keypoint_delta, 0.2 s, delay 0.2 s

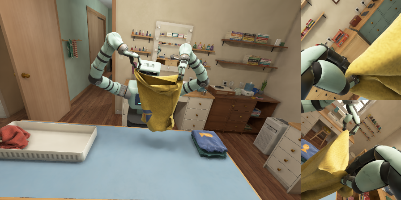R -61 166 805, 28 96 -6, 93 -29 -22, 0, tips 14 36 103, 18 47 106, 4 42 104. L 201 194 801, -4 98 -18, 11 18 98, 0, tips 13 -38 101, 18 -47 106, 4 -46 103. Base. Camera 1514, 5 41 91, 99 -11 0

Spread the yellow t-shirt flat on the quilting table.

R491504498492502497492503496t504534477i498472484m500490494 L496478514508500492511499492t505470480i498528484m501509495 B500500500
